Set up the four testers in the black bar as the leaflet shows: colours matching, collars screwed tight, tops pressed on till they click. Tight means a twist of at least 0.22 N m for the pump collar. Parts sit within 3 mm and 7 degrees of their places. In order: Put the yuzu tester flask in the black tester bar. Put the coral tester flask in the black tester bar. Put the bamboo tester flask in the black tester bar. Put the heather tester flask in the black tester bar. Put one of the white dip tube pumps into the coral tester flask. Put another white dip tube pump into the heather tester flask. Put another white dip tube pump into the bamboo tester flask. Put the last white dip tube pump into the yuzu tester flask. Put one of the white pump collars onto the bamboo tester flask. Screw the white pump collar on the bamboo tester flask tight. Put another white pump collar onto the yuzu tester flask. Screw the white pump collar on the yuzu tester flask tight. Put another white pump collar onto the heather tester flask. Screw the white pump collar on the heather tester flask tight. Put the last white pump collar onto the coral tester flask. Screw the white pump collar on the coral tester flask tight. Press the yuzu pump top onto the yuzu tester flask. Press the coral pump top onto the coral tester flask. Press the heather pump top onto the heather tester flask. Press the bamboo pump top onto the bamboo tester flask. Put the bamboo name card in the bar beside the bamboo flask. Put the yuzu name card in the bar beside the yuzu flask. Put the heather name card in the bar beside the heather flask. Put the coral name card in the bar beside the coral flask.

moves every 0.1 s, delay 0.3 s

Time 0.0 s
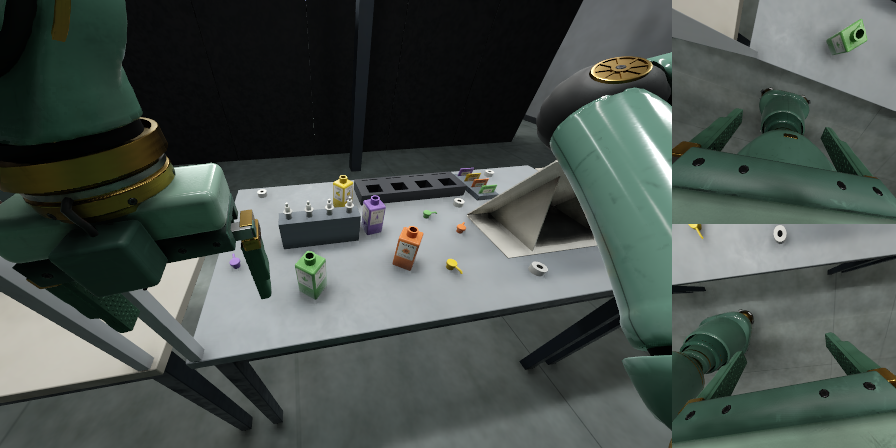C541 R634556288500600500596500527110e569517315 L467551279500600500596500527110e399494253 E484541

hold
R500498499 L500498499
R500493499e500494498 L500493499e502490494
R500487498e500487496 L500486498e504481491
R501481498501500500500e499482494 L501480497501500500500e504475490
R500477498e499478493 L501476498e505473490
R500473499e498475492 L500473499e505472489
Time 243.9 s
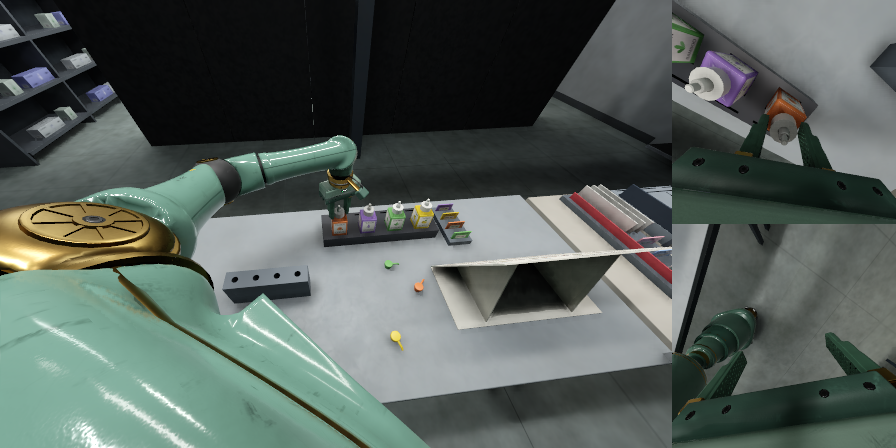C549 R636554167500600500577500436110e610518232 L503631374500600499411499454041e440571340 E539549

L500500500501448500500
L499499500501448500500
L500499500500448500500
L500500500500448500500
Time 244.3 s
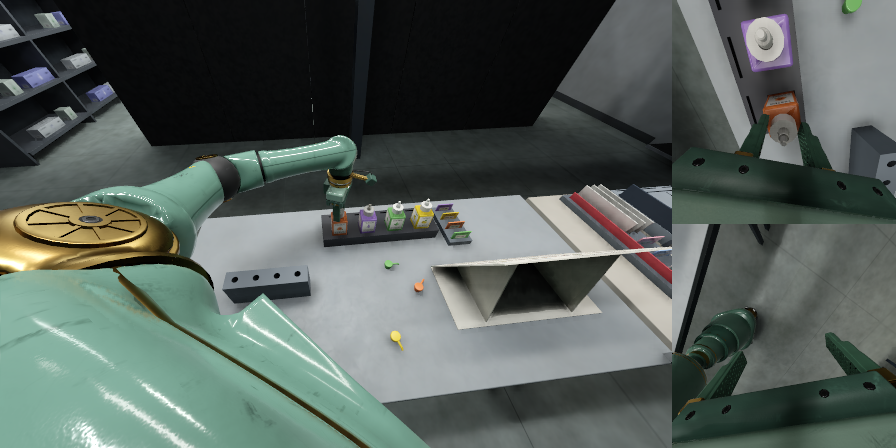C549 R636554167500600500577500436110e610518232 L503631374500600499480499402041e439570340 E539549

L500500500500448500500
L500499500501448500500
L500499499501448500500
L500499499500448500500
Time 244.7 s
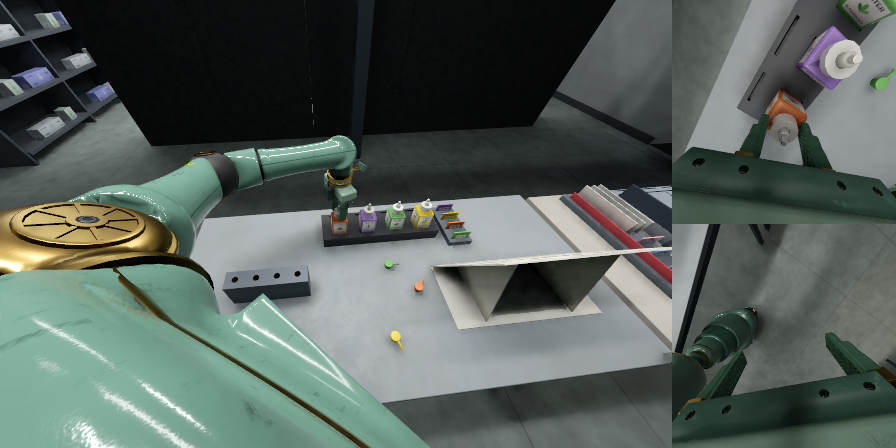C549 R636554167500600500577500436110e610518232 L503631374501600499555499416041e439568341 E539549

L499500500500447500500
L499500500500452500500
L500499500500470500500
hold
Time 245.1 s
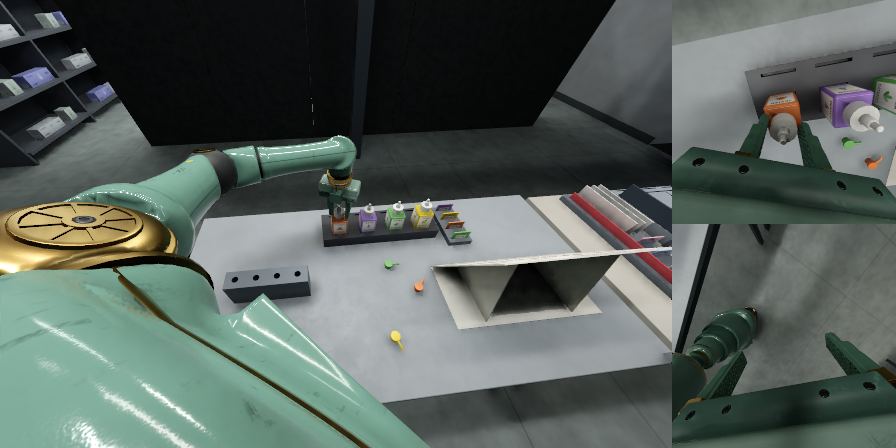C549 R636554167500600500577500436110e610518232 L503631374501600500598499480041e439567341 E539549

hold
L500500500500500500500
hold
L499500499500500500460
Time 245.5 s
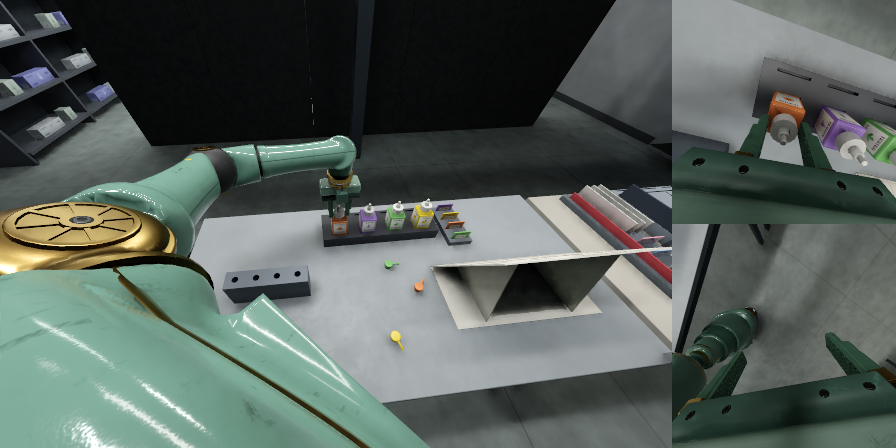C549 R636554167500600500577500436110e610518232 L503631374501600500599499516041e439566341 E539549

L499499499
hold
hold
L500500500
hold
L500501500
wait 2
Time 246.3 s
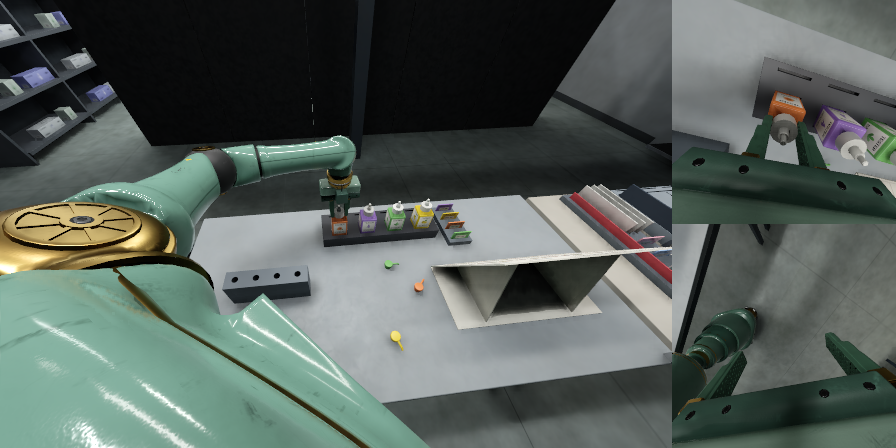C549 R636554167500600500577500436110e610518232 L503631374501600500599499516032e439566341 E539549

hold
L500501500501504500500
L500501500500522499500
L499501500500541499500
L499501500500551500500
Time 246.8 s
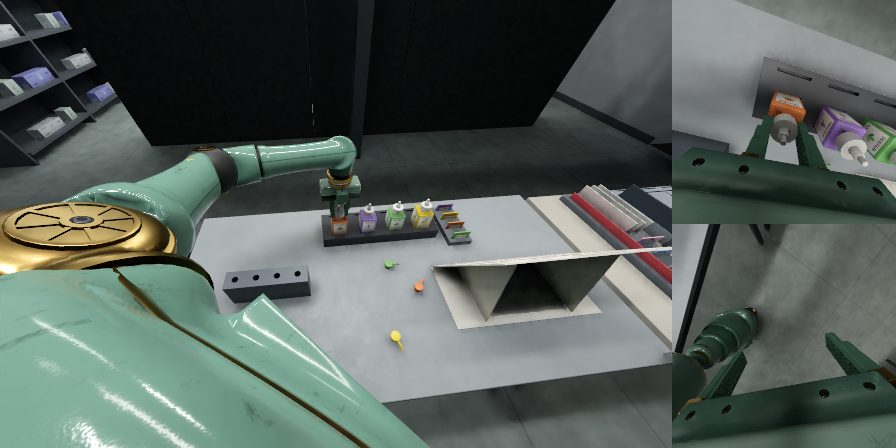C549 R636554167500600500577500436110e610518232 L503631374501600500599500516032e439566341 E539549

L500501500499553500500
L500501500499553500500
L500501499500552500500
L499501499499553500500
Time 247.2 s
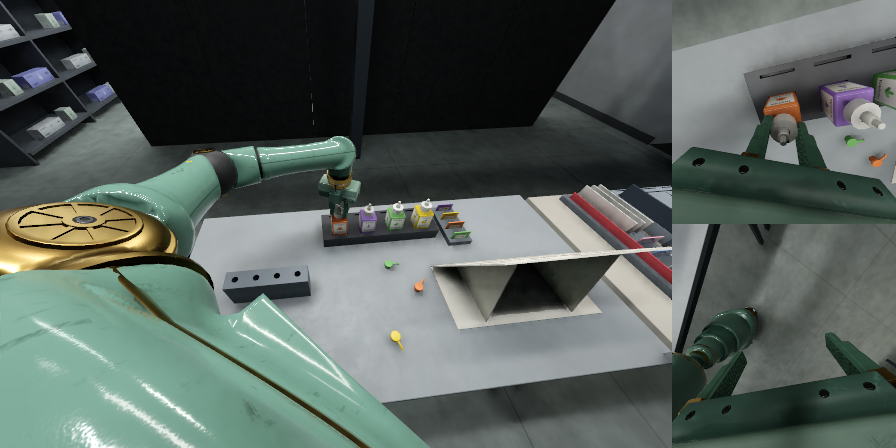C549 R636554167500600500577500436110e610518232 L503631374501600500590499457032e439567341 E539549

L499500499499552500500
L499501499499553500500
L500501499499553500500
L499501499499552500500
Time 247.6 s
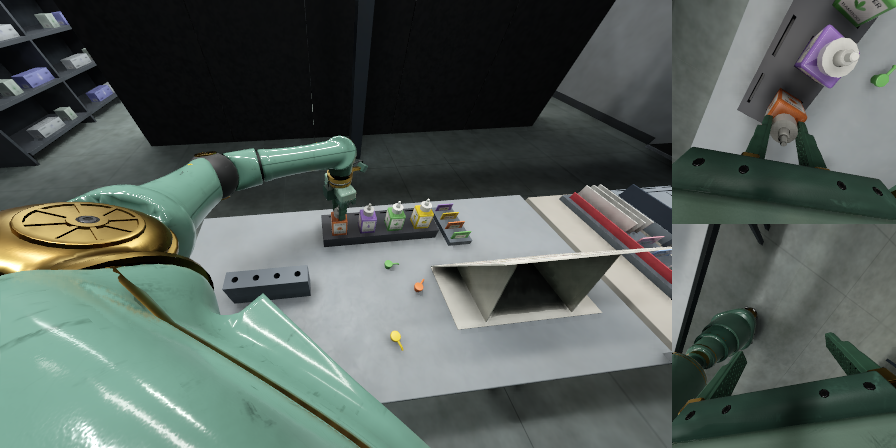C549 R636554167500600500577500436110e610518232 L503631374501600500543499410032e439568341 E539549

L499500499499552500500
L499501499499552501500
L499501499499552501500
L499501499499552501500
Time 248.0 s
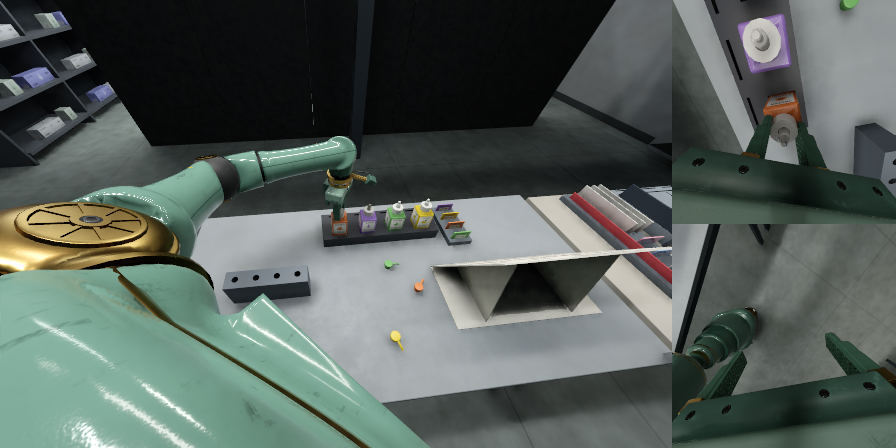C549 R636554167500600500577500436110e610518232 L503631374500600500457500410032e439570340 E539549

L499500500499553501500
L498501500499552501500
L498501500499552501500
L498501499500553501500
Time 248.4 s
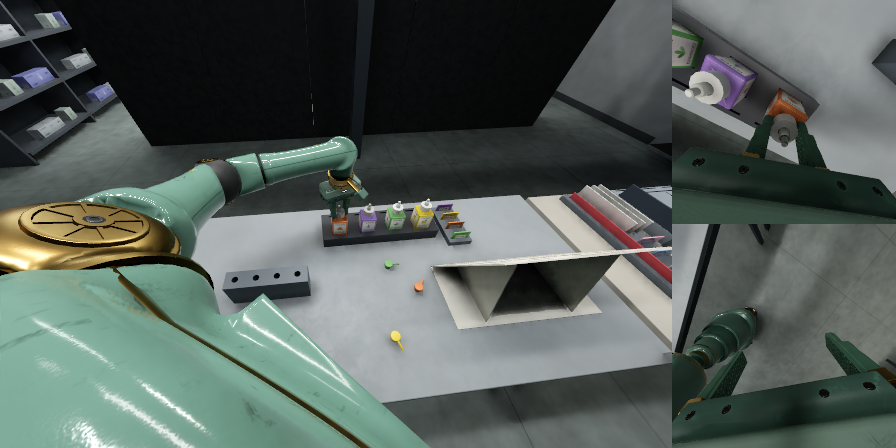C549 R636554167500600500577500436110e610518232 L504631374500600500406500467032e440571339 E539549

L498501499500551501500
L498501500499543502500
L498500500500536502500
L499500500500526501500
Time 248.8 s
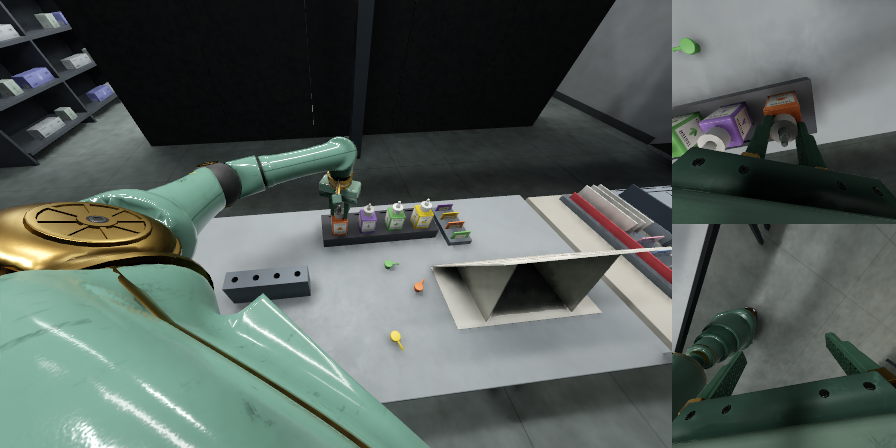C549 R636554167500600500577500436110e610518232 L504631374501600501409500542032e439573339 E539549

L499501501500518501500
L498501501500510501500
hold
hold
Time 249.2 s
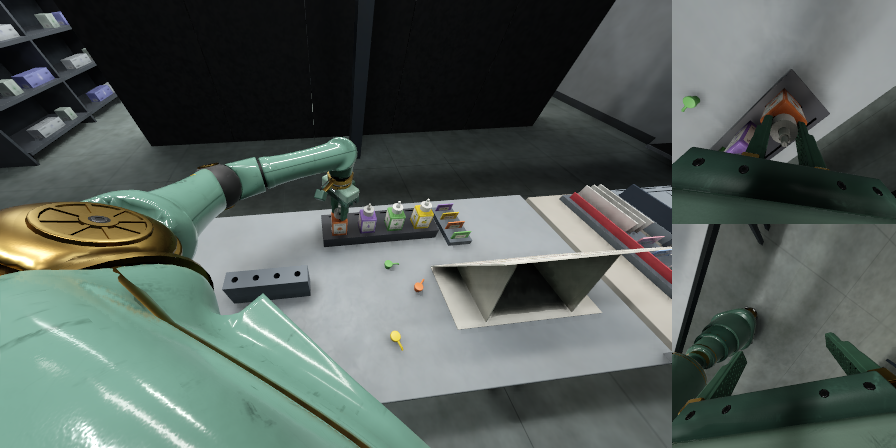C549 R636554167500600500577500436110e610518232 L503631374500600500439500579032e440573338 E539549

L499501501501502501500
L499501501501504501500
hold
hold
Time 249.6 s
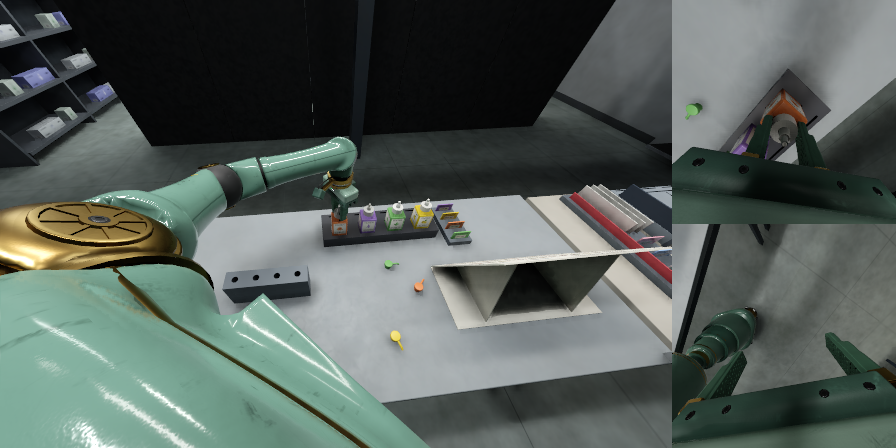C549 R636554167500600500577500436110e610518232 L503631374500600500444500583032e440574339 E539549

L498501501500503501500
L498501501500504501500
hold
L499501500501502500500
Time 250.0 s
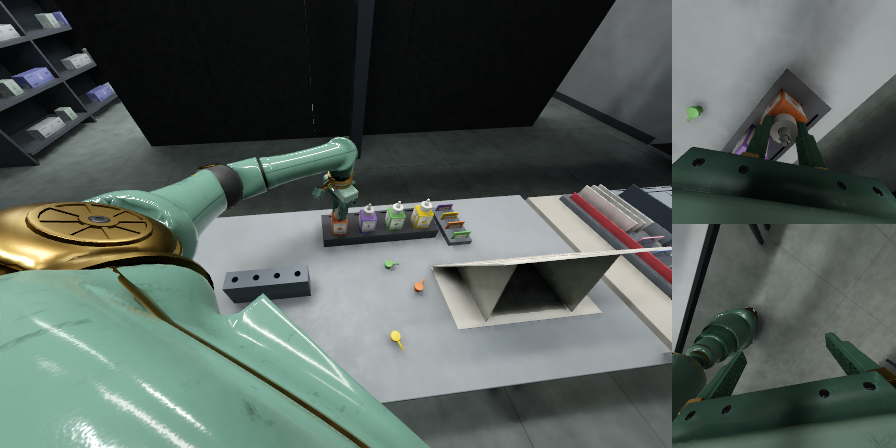C549 R636554167500600500577500436110e610518232 L504631374500600500446500584032e440574339 E539549

hold
hold
L500500500500500500500
hold
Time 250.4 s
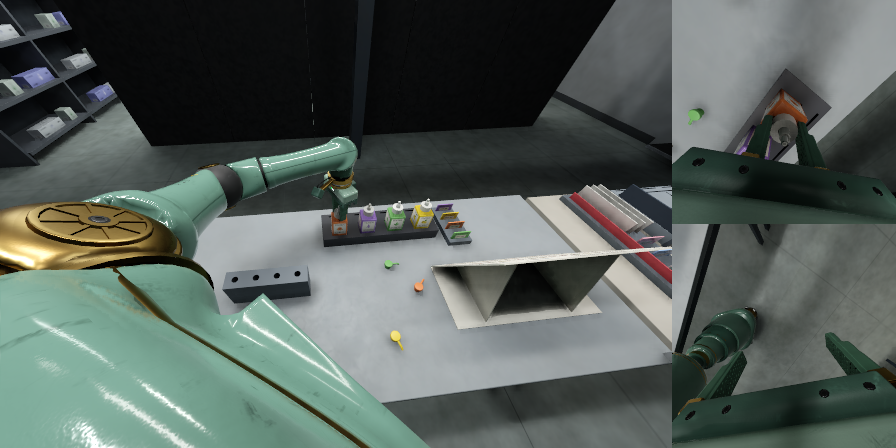C549 R636554167500600500577500436110e610518232 L504631374500600500449500586032e440574338 E539549

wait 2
L499500500500500500515
hold
L500499500
L500490500
L499479500
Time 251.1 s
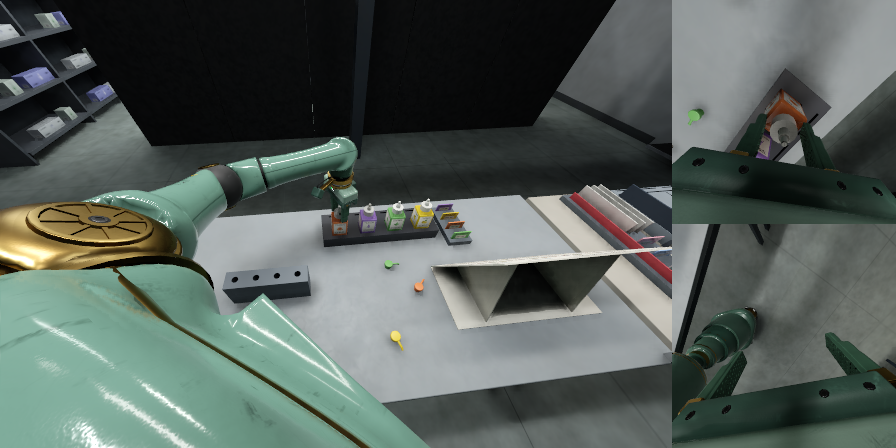C549 R636554167500600500577500436110e610518232 L503631374500600500449500586047e440574338 E539549

L499471500
L500467498500499501500
L504471490500496501500
L509481480500494500500
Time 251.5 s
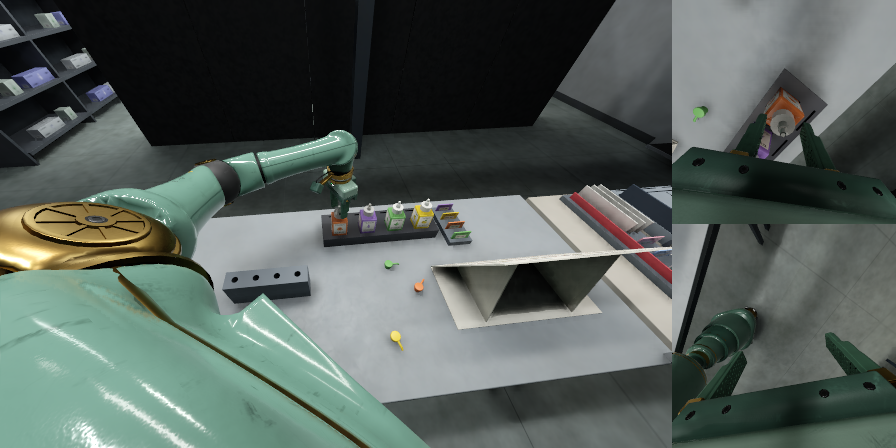C549 R636554167500600500577500436110e610518232 L503625374500600500449500586047e439572339 E539549

L513494469500492500500
L515504463500491500500
L518511457500489500500
L520513453500486500500
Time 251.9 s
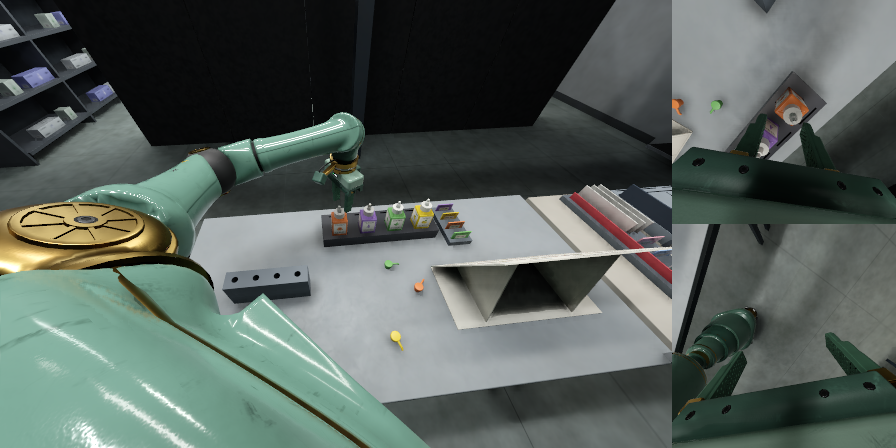C549 R636554167500600500577500436110e610518232 L506615368500600501444499583047e438567341 E539549

L521512450500485500500
L520512451500485500500
L520512452500484500500
L520512452500483499500
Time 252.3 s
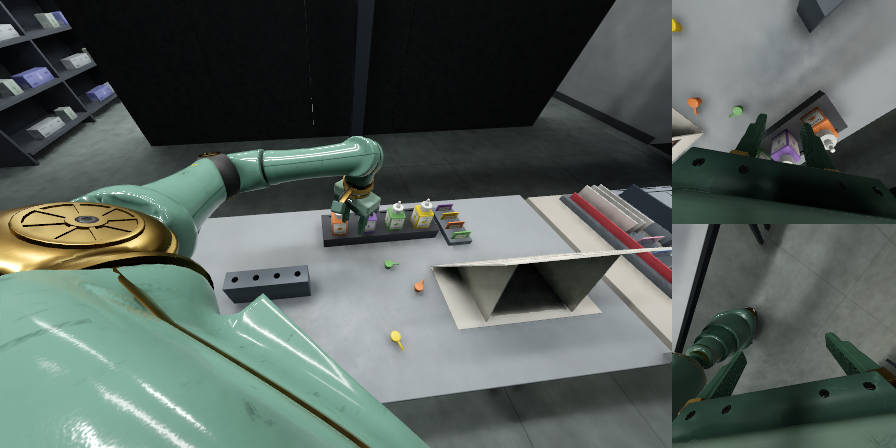C549 R636554167500600500577500436110e610518232 L514620349499600501429498571047e441569341 E539549

L520512452500484499500
L520512451499484500500
L520511452500484500500e531514491
L520512451500485500500
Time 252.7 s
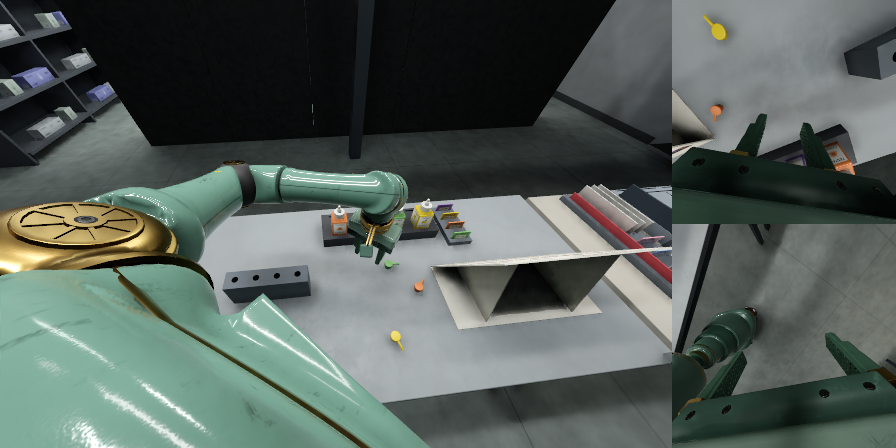C549 R636554167500600500577500436110e610518232 L522625328500600502414499552047e450573340 E539549

L519512452500486499500
L519511456500487499500
L516514462500490500500
L512518470500492500500
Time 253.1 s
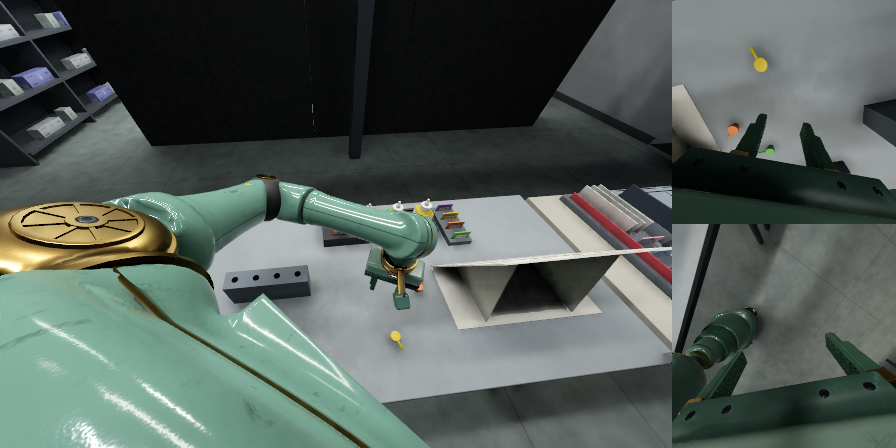C549 R636554167500600500577500436110e610518232 L531631307499600501405499531047e463579336 E539549

L507520480500494499500
L503520490500496499500
L501513496500498500500
L500505499
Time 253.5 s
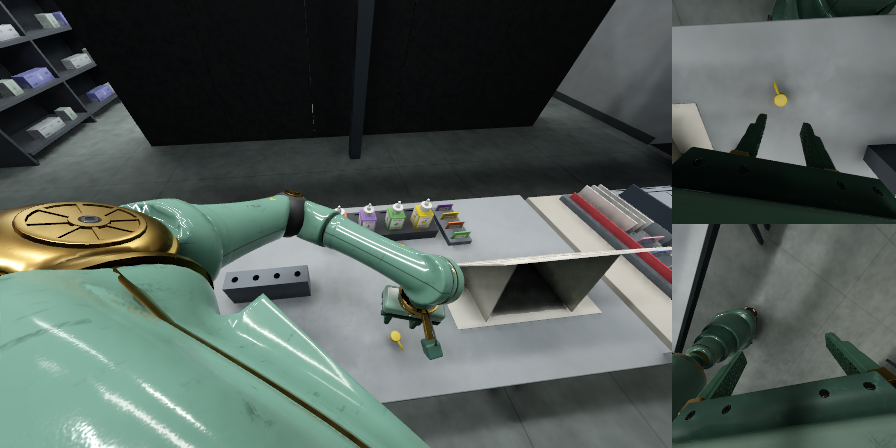C549 R636554167500600500577500436110e610518232 L537638292499600501401499517047e475584330 E539549

hold
hold
L499509500499500499503e494509495
L500519499
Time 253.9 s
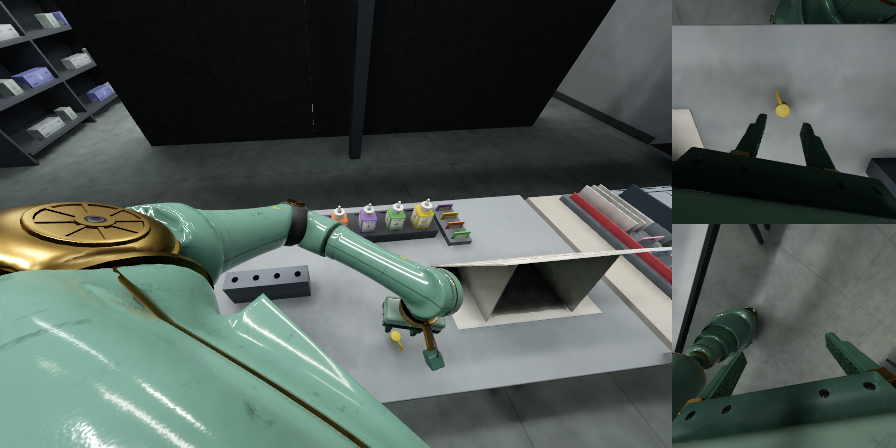C549 R636554167500600500577500436110e610518232 L538642290499600501401499514047e476587327 E539549

L500525499500499498494
L501526499
L500524499500500499500
L499518500
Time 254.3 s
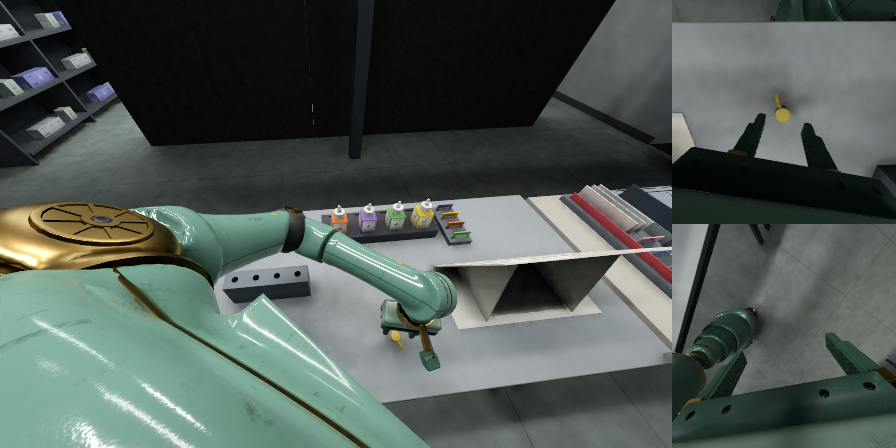C549 R636554167500600500577500436110e610518232 L538648290500600500401500514050e474590325 E539549

L499510500
hold
hold
L500499500
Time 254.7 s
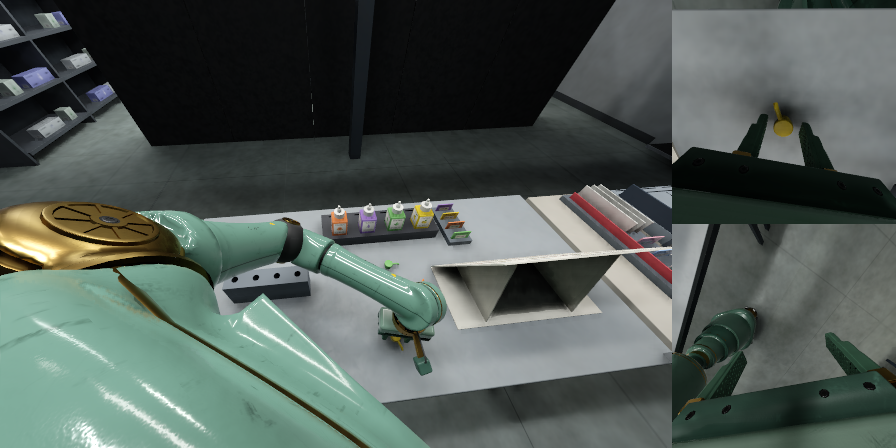C549 R636554167500600500577500436110e610518232 L538657290501600500401501513044e472595321 E539549

L500499500500500500460
L500499500500500500460
L500500500500500500473
hold
L500497500
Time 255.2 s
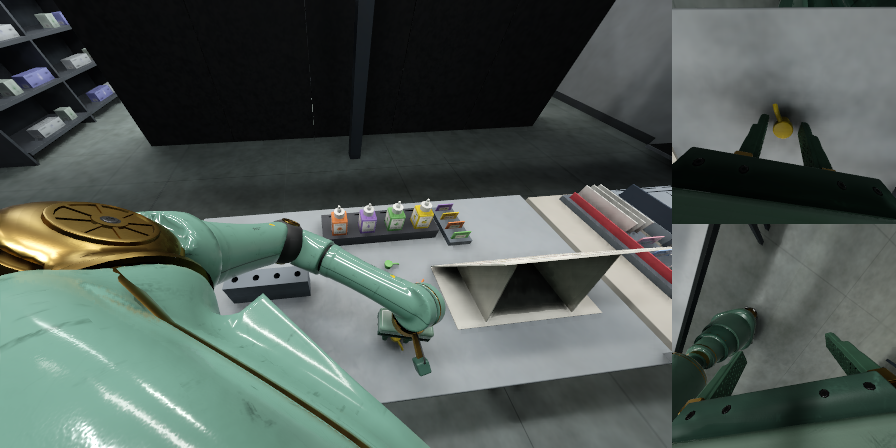C549 R636554167500600500577500436110e610518232 L538657290501600501401501513026e472595321 E539549

L500486501500496500500
L500475504500490500500
L500470513500483500500
L500471524500477500500
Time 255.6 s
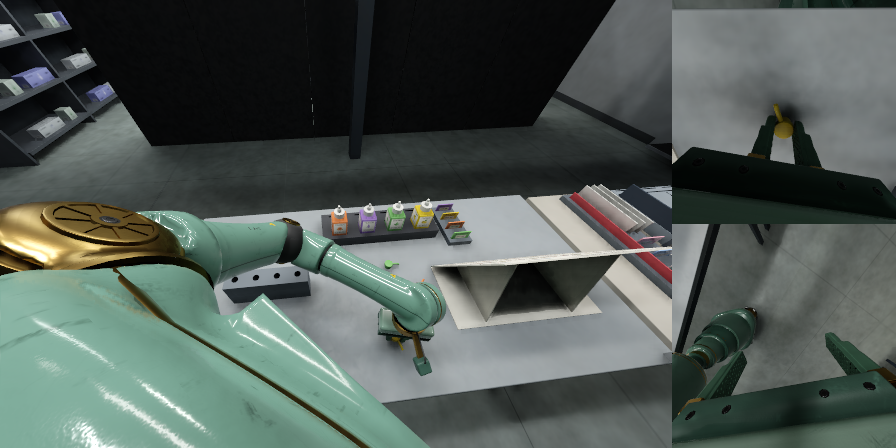C549 R636554167500600500577500436110e610518232 L538656290501600500401501513024e472595321 E539549

L500476533500471500500
L500480539500466501500
L500482540500464501500e492486513
L500482540500463500500
